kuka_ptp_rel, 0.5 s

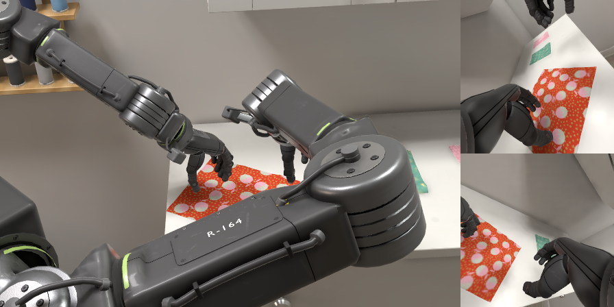R joints 110 36 -114 103 -111 56 -114, 577 -105 993, -1 0 -100, 99 17 -1, 42, tips 13 14 105, 18 69 106, 3 69 105, -10 68 102, -22 68 93. L joints 103 31 -119 109 53 -52 81, 536 62 907, 0 0 -100, -97 26 0, 44, tips 13 -10 105, 18 -67 105, 3 -67 105, -10 -68 102, -23 -70 91. Torso joints 696. Camera -63 -586 1606, 57 57 -59, 68 -73 -4

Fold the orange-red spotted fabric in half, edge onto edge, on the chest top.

R: PTP_REL {A1 -7.38, A2 -6.66, A3 -1.83, A4 -7.52, A5 -5.12, A6 -7.27, A7 -0.82}
R: GRIP(44.1)
R: SET_thumb({thumb_x -0.4, thumb_y -14.4, thumb_z 1.6})
R: SET_index({index_x 0.0, index_y 4.5, index_z 0.5})
R: SET_little({little_x 0.2, little_y -0.3, little_z -0.5})
L: PTP_REL {A1 -1.43, A2 0.10, A3 1.08, A4 -1.53, A5 -0.15, A6 -11.04, A7 13.42}
L: GRIP(43.9)
